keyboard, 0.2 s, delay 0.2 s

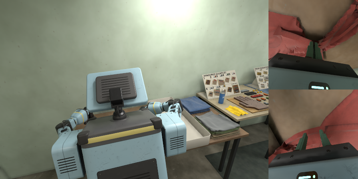R 13 862 995, 0 100 0, -93 0 -37, 42. L -481 826 1031, 2 100 5, -89 0 46, 4. Base. Camera 906, -4 40 92, 100 9 0

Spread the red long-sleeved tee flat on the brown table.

R> f10 L> x3
